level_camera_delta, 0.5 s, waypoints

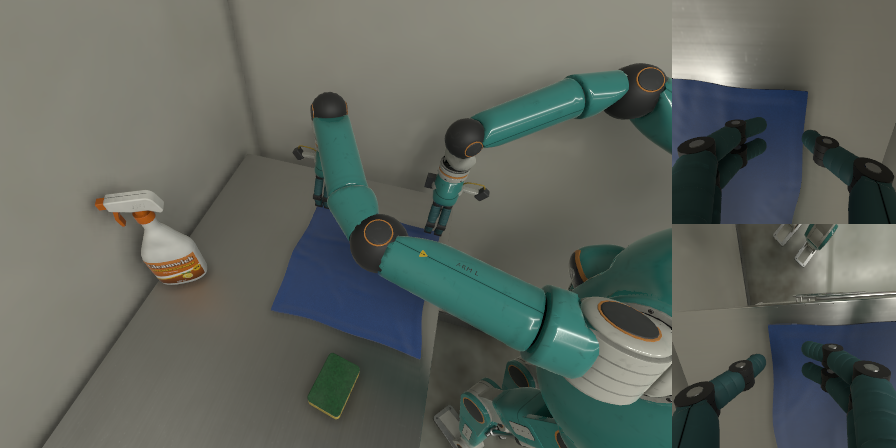R 235 646 506, -2 100 -4, -31 -5 -95, 34, tips 0 -26 146, 12 25 147, -12 25 147. L -15 642 580, -1 100 -6, 31 6 95, 34, tips 0 26 146, 12 -25 147, -12 -25 147. Camera 1620, 0 79 61, 100 0 0

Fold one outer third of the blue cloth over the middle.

R497547502500500500501t500500500i500500500m500500500 L494545515501500501501t500500500i500500500m500500500
